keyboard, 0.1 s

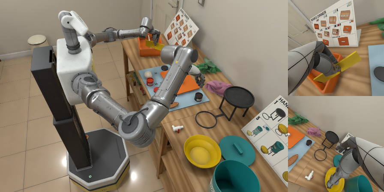R 214 678 730, 0 100 0, 96 0 28, 104, tips 9 -10 133, 25 112 135, 7 113 135, -11 113 131. L 102 897 1455, 4 100 -4, -58 -1 -81, 0, tips 17 -42 134, 18 -58 136, 7 -49 68, -11 -46 60. Base. Camera 1919, 0 72 69, 100 0 0

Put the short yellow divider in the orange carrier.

L> a3 w17 q4
